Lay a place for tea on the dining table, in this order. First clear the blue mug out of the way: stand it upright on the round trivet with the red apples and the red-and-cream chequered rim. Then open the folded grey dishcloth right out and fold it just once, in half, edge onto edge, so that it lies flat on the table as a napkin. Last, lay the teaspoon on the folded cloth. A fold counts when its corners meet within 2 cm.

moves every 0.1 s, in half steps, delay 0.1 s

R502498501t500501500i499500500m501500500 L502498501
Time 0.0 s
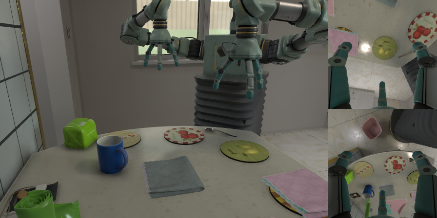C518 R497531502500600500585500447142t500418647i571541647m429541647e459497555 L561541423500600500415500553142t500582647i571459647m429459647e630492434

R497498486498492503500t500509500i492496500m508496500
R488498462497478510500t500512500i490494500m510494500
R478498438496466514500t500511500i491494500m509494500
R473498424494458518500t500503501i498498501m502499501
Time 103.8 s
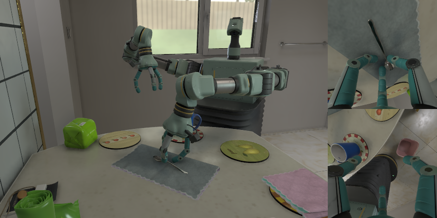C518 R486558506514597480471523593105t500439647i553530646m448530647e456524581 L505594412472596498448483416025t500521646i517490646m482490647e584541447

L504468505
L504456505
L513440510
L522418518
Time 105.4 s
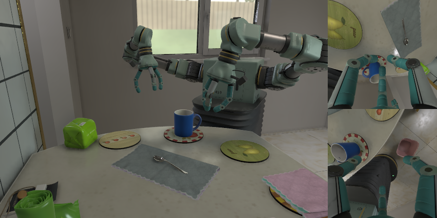C518 R486558506514597480471523593105t500439647i553530646m448530647e456524581 L540557430471596498448483417025t500521646i518490646m482490647e625517437

hold
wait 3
L502498501
L500498500
hold
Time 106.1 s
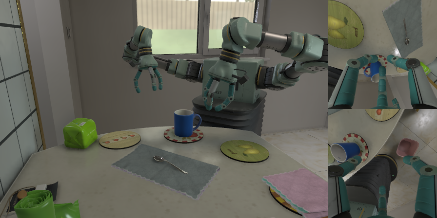C518 R486558506514597480471523593105t500439647i553530646m448530647e456524581 L541557431472596499447484417025t500521646i518490646m482490647e626516437

hold
hold
hold
hold
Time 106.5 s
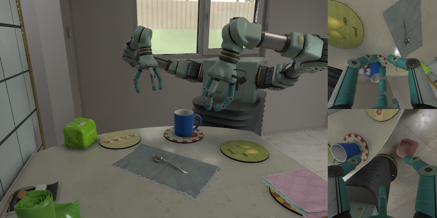C518 R486558506514597480471523593105t500439647i553530646m448530647e456524581 L541557431472596499447484417025t500521646i518490646m482490647e626516437

hold
hold
hold
hold
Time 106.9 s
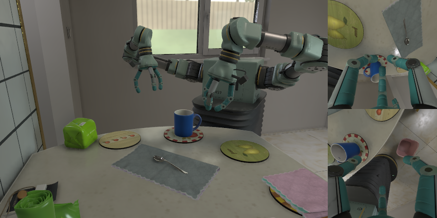C518 R486558506514597480471523593105t500439647i553530646m448530647e456524581 L541557431472596499447484417025t500521646i518490646m482490647e626516437

hold
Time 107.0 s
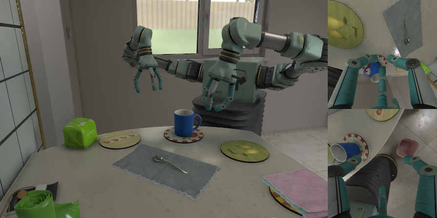C518 R486558506514597480471523593105t500439647i553530646m448530647e456524581 L541557431472596499447484417025t500521646i518490646m482490647e626516437

hold
hold
L503498499
done
